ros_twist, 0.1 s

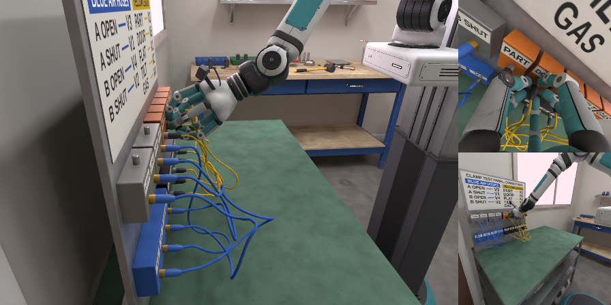R 763 364 275, 86 11 -50, -4 -96 -27, 27, tips 0 -21 146, 21 -7 146, 13 17 146, -12 18 146, -22 -7 146. Base. Camera 638 1001 520, 1 -90 -45, -100 -1 1

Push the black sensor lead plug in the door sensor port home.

twist: {linear: {x: -0.010, y: 0.002, z: -0.001}, angular: {x: 0.00, y: 0.00, z: 0.00}}
gripper: {position: 0.029}
thumb: {thumb_x: 0.000, thumb_y: -0.025, thumb_z: 0.000}
index: {index_x: 0.023, index_y: -0.013, index_z: -0.003}
middle: {middle_x: 0.014, middle_y: 0.022, middle_z: -0.002}
ring: {ring_x: -0.019, ring_y: 0.018, ring_z: 0.002}
little: {little_x: -0.021, little_y: -0.005, little_z: -0.001}
cmd_vel: {linear: {x: 0.000, y: 0.000}, angular: {z: 0.00}}
